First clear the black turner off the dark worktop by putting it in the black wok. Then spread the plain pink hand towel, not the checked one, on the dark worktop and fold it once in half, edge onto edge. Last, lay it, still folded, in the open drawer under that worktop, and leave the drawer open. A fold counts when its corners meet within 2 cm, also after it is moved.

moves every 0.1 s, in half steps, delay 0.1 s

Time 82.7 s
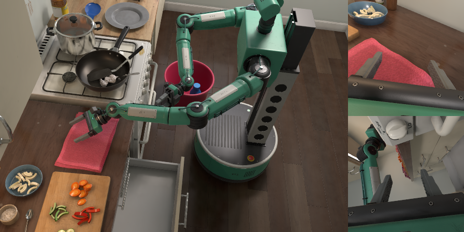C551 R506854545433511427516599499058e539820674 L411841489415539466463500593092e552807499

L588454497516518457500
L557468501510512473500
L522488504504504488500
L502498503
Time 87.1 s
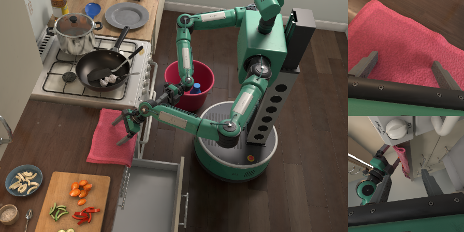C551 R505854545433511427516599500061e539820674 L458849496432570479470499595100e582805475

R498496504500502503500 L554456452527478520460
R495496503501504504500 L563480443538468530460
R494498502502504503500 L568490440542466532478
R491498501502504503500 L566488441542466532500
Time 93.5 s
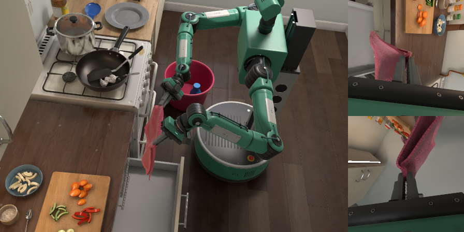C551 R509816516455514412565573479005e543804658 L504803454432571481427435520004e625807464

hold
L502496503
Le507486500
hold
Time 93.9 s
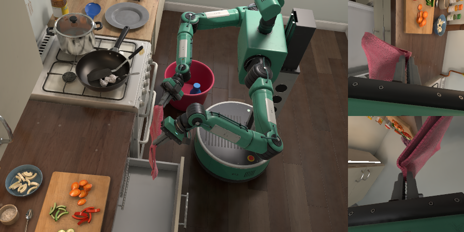C551 R509816516455514412565573479005e543804658 L504803454432571481427435520004e624807464

hold
hold
hold
hold
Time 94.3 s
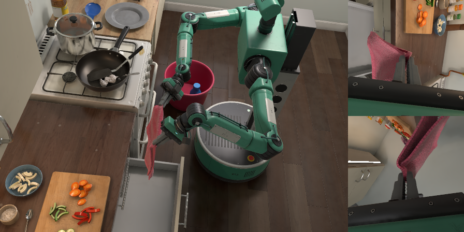C551 R509816516455514412565573479005e543804658 L504803454432571481427435520004e624807464

hold
hold
hold
hold
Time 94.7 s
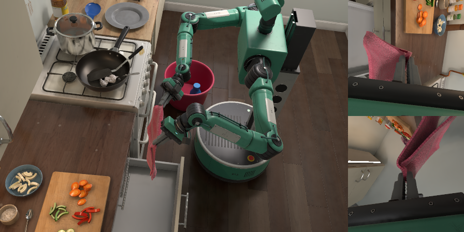C551 R509816516455514412565573479005e543804658 L504803454432571481427435520004e624807464

hold
hold
hold
hold
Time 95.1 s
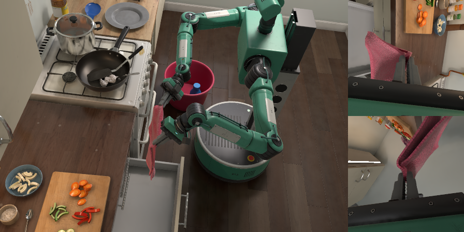C551 R509816516455514412565573479005e543804658 L504803454432570481427435520004e624807464

hold
hold
hold
hold
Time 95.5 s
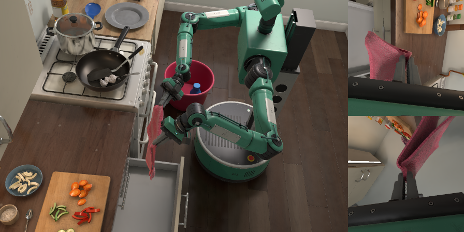C551 R509816516455514412565573479005e543804658 L504803454432570481427435520004e624807464

hold
hold
hold
hold
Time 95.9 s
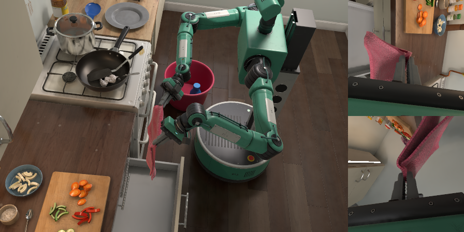C551 R509816516455514412565573479005e543804658 L504803454432571481427435520004e624807464

hold
hold
hold
hold
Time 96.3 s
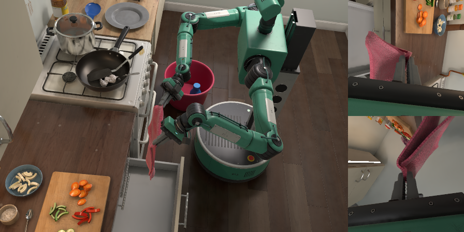C551 R509816516455514412565573479005e543804658 L504803454432570481427435520004e624807464

hold
hold
hold
hold
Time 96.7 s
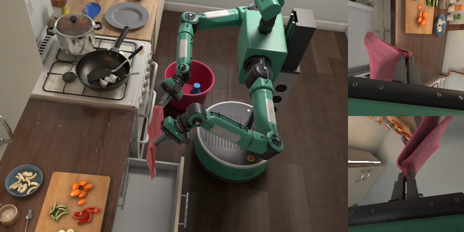C551 R509816516455514412565573479005e543804658 L504803454432571481427435520004e624807464

hold
hold
hold
R502500503 L501498502
R502504503e502508496 L501504502e497506500
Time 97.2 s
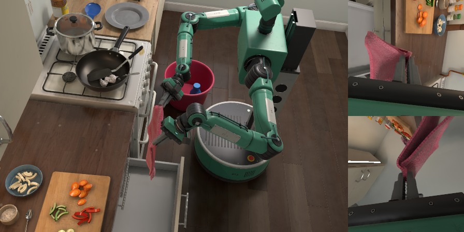C551 R509816516455514412565573479005e543804658 L504803454432571481427435520004e624807464

R502512503e501516494 L504512502e497516500
R503522500e501524494 L504520502e497526500
R503530500e501532494 L503528500e497532500
R504536502e502540496 L501536502e498536501
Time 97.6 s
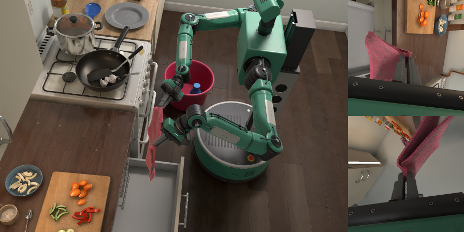C551 R509819516455514412565573479005e543807658 L504806454432571481427435520004e624810464

R502544503e500546497 L502544503e502540499
R502548503e502550496 L502548503e503540500
R501542502e502546496 L503540500e500538500
R501536502e501540494 L503536500e498538501
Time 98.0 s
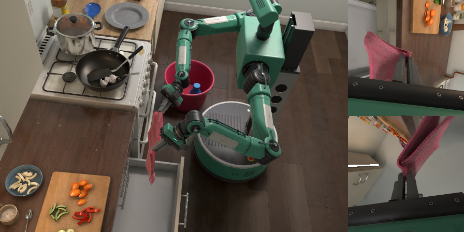C551 R509829516455514412565573479005e543817658 L504815454432570481427435520004e625818464

R504532502e502536496 L504532502e497538500
R504536502e502538496 L502534503e497538500
R502536503e502538496 L502534503e497538500
R501538502e502542496 L501536502e497540500
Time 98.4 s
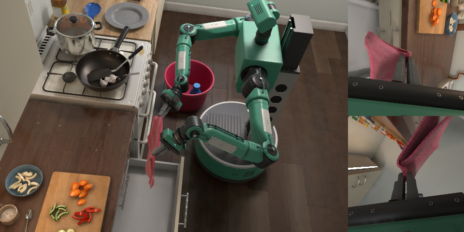C551 R510837516455514412565573479005e543825658 L504824454432570481427435520004e625826464

R501536502e502540496 L501538502e497542500
R503538500e502542496 L501540502e497544500
R504542502e502546496 L504542502e498544501
R502544503e500548497 L504542502e500544500
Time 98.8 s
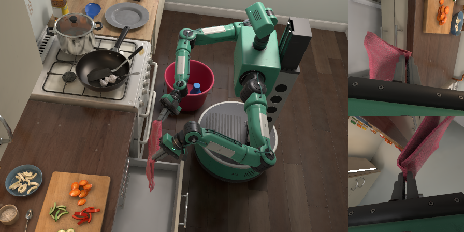C551 R509846516455514412565573479005e543833657 L504832454432570481427435520004e625835464

R502540503e500544497 L501540502e497544500
R501540502e502544496 L501540502e497544500
R503540500e502544496 L503538500e497544500
R501542502e502544496 L503540500e498544501
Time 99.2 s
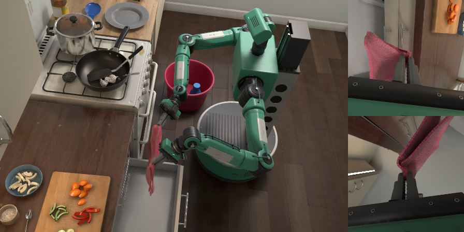C551 R509855516455514412565573479005e543843658 L504842454432570481427435520004e625844464

R502542503e500546497 L502542503e497544500
R502544503e500548497 L502544503e498546501
R503542500e502546496 L501540502e497546500
R503542500e502544496 L503540500e497546500
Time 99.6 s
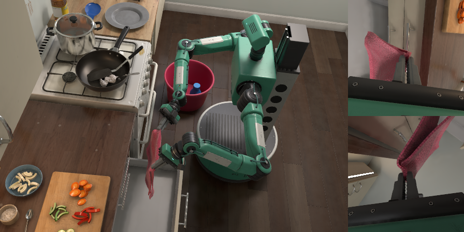C551 R509865516455514412565573479005e543853658 L504852454432570481427435520004e625854464

R501542502e502546496 L501542502e497546500
R502544503e500548497 L501544502e498546501
R502544503e500546497 L501542502e497546500
R501542502e502546496 L504542502e498546501
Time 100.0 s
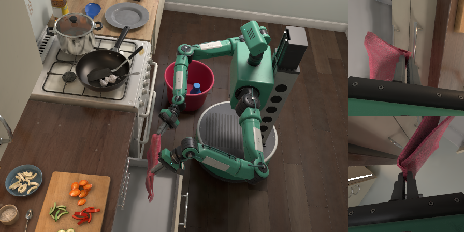C551 R509874516455514412565573479005e543862657 L504861454432570481427435520004e625864464

R501544502e502548496 L504544502e500546500
R503544500e502548496 L501544502e498546501
R503542500e500546497 L501540502e496546501
R501534502e500538497 L501532502e493546500
